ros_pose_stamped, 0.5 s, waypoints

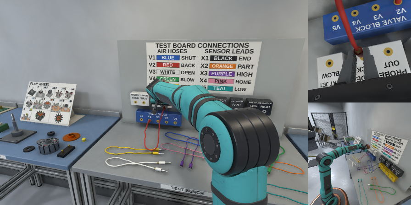R 844 253 190, 75 -10 -65, 13 99 0, 13. Base. Camera -167 163 563, 93 14 -33, 14 -99 -1
pose: {position: {x: 0.8437, y: 0.2527, z: 0.1899}, orientation: {x: 0.059, y: 0.907, z: -0.029, w: 0.415}}
gripper: {position: 0.0133}
base: {forward: 0.0000, left: 0.0000, turn_left: 0.000}

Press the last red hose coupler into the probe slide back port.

pose: {position: {x: 0.8547, y: 0.2498, z: 0.1902}, orientation: {x: 0.062, y: 0.907, z: -0.031, w: 0.415}}
gripper: {position: 0.0004}
